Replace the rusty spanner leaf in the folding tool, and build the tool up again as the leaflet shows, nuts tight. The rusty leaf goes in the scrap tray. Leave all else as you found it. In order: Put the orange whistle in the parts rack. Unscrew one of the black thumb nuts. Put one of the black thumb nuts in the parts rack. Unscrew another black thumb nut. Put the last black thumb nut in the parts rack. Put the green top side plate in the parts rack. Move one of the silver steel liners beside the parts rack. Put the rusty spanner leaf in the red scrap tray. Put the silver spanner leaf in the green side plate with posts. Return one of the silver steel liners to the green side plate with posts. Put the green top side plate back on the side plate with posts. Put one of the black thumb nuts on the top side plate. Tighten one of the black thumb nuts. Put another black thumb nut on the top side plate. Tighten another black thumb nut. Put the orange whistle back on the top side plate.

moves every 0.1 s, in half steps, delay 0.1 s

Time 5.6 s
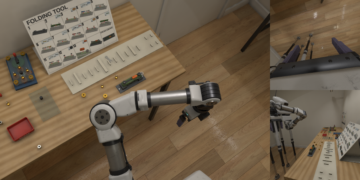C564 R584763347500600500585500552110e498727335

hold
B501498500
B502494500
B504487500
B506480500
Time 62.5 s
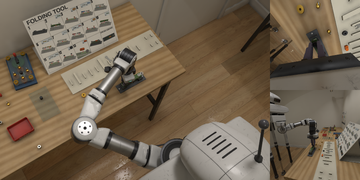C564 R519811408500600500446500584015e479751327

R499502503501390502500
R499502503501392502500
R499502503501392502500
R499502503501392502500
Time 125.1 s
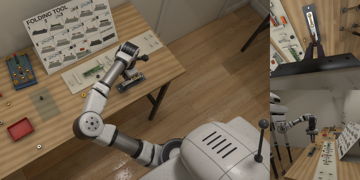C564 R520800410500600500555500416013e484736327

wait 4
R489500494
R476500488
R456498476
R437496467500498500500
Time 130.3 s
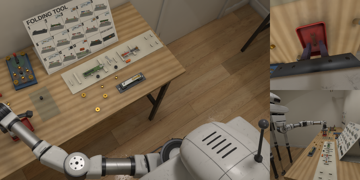C564 R399822346500600500559500420024e474761296

hold
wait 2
R498488501
R498474501
R498450501
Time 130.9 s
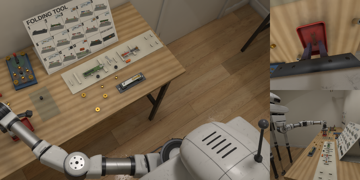C564 R399820346500600500559500420024e475761296

R498432501
R501424504
R507430508500500500503
R523452525500508500500
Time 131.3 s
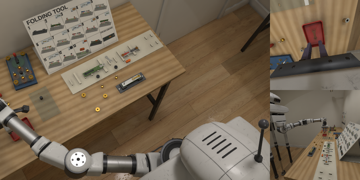C564 R399806347500600500560500420024e475755298

R541476544499518498500
R560492564500526500500
R574498578500530500503
R580500582500532500495
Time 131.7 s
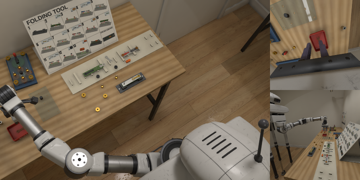C564 R409801358500600500547500412027e476750297

R581500584499534498500e499504513
R578500583501534497500e496506523
R574500583502534499505e497498531
R576500588500534500500
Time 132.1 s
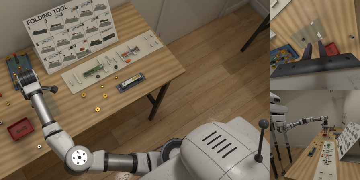C564 R426801376500600500524500403022e476750299

R581502591500534500500
R585504589500534500500
R585502585500534500500
R584504583499534498500
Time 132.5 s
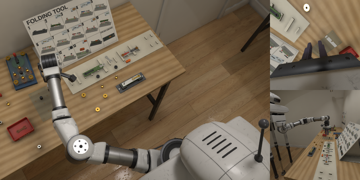C564 R444801395499600499498499400022e476749309

R582506584501534497500
R581506584502534499500
R581502586500534500500
R581504586500534500500
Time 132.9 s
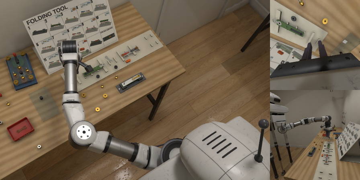C564 R462802413500600500472500404022e478749322

R582508588500534500500
R582506588502534499500
R583500590502534499500
R578500588500534500500
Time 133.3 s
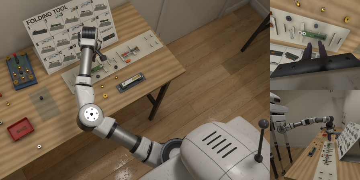C564 R480803432500600500449500414022e484750340

R570504580500530500500
R555510564502524499500
R539516549503520501500
R522534528
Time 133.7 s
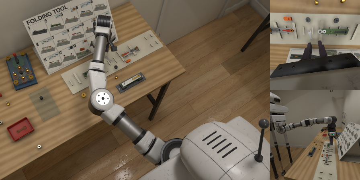C564 R494805448500600499432500427022e493752356

R509550512
R501546502500500500500
R500532500
R500516500
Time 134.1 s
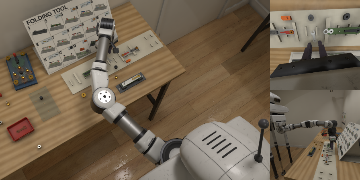C564 R496814450500600499429499429022e495756360

hold
R500500500
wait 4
R500508500
R500516500
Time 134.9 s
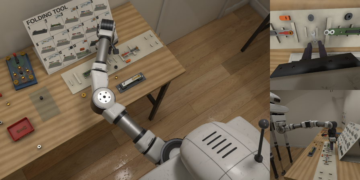C564 R496815450500600500429500429022e495757360

R502526499
R502530499
R502526499
R502514499
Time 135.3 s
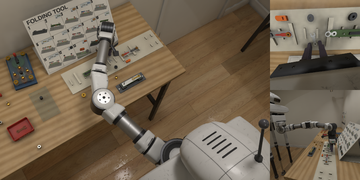C564 R496820450500600500429499429022e494760360

R500506500
hold
hold
R500502500500500500495
hold
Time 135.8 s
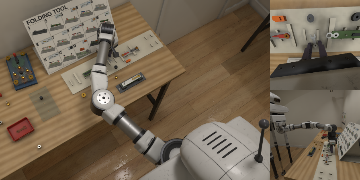C564 R496822450500600500429500429022e494761360

hold
R500502500500500500495
hold
R500502500500500500495
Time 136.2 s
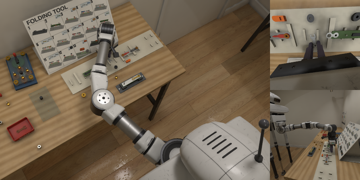C564 R496822450500600500429500429014e494761360

hold
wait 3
R499490503
R499476503
R501458497
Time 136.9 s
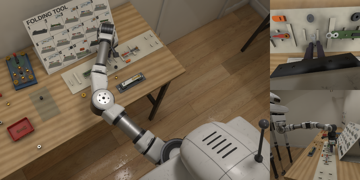C564 R496821450500600500429500429013e494761360

R504448488500494500500
R513456469500474500500
R528472450500450500500
R543484425499428498500e461480434
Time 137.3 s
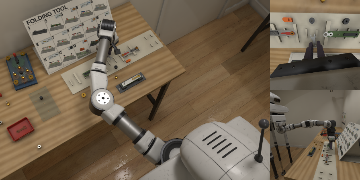C564 R498812447499600500436500423013e493755357

R553488406499412498500e459478424
R560490397497404499500e465472421
R565488399497402499500
R561488409499410498500
